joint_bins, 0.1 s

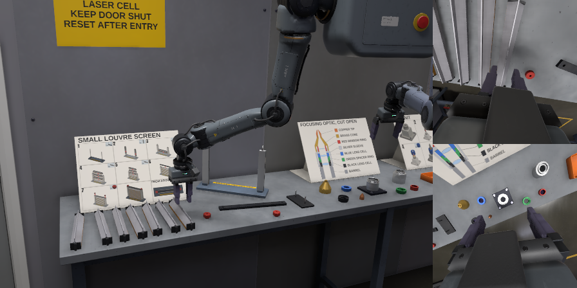R joints -18 -6 19 120 -22 -84 6, 365 -322 267, 28 -6 -96, -6 -100 4, 94. L joints 11 -2 63 68 30 -69 -79, 253 553 77, 0 0 -100, 20 -98 0, 34. Torso joints 741. Base. Camera -1049 705 643, 94 -20 -26, -20 -98 2

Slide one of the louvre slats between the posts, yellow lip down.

128 128 128 128 128 128 128 255 132 132 130 115 124 136 131 60 128 128 128 128
